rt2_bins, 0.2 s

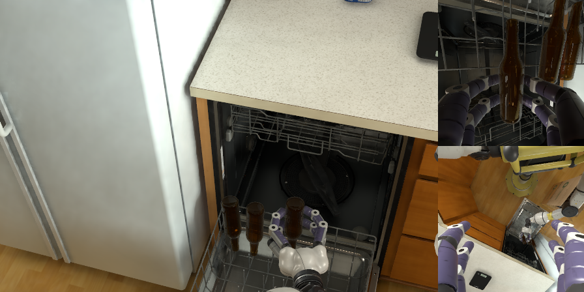R 398 -244 1322, 0 0 -100, 11 99 0, 202, tips 29 -117 235, 29 116 235, -29 116 235, -29 -116 235. L 950 -102 448, 95 -27 -13, 28 96 4, 51, tips 30 39 234, 29 -38 234, -29 -38 234, -29 39 234. Camera -175 481 2261, 63 -19 -75, -35 -94 -5

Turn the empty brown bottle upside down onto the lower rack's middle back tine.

0 128 128 128 128 128 128 0 128 128 128 128 128 128 128 128 128 128 128 128 128 128 128 128 128 128 208 128 128 128 128 128 128 128 128 128 128 128 128
